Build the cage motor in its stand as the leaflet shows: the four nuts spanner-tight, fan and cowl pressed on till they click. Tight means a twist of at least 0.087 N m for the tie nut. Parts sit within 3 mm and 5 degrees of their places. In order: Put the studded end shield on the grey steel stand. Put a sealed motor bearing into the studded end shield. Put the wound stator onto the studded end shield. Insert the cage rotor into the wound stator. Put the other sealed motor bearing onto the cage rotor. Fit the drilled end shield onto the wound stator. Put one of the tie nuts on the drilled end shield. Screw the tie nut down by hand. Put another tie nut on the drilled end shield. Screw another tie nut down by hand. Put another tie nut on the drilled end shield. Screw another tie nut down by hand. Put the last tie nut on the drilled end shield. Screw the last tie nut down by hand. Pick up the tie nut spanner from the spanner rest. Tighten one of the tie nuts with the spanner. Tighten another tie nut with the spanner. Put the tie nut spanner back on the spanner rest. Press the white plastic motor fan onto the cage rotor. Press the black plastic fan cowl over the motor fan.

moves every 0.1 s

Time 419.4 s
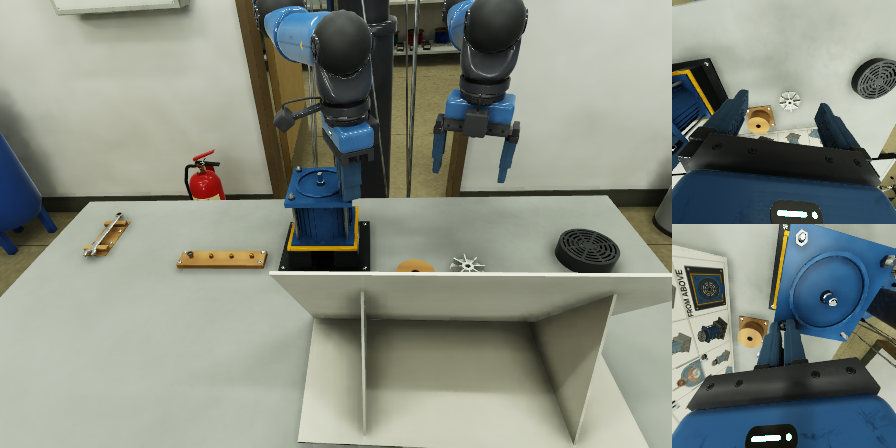C539 R502593385500600501473499596009e473539459 L552592395499600499592500462094e565545473

R501501499500524500500
R501501499500524500500
R500501499500524500509
R500501498500524500500
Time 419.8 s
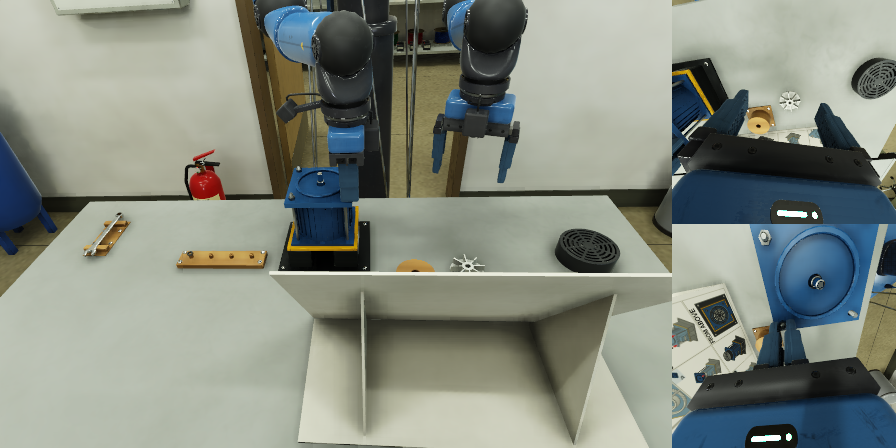C539 R502593384500600500510500600010e473538458 L552592395499600499592500462094e565545473

R500501498500524500500
R500500498500524500500
R499500498500523500500
R499500498500523500500
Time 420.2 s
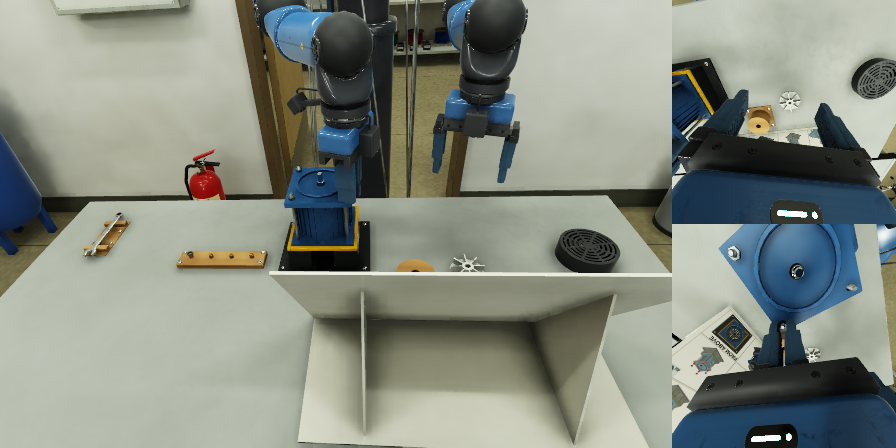C539 R501593383500600501541500591010e473538458 L552592395499600499592500462094e565545473

R499500498500524500500
R499501498500524500500
R499500498500524499500
R499500498499524499500
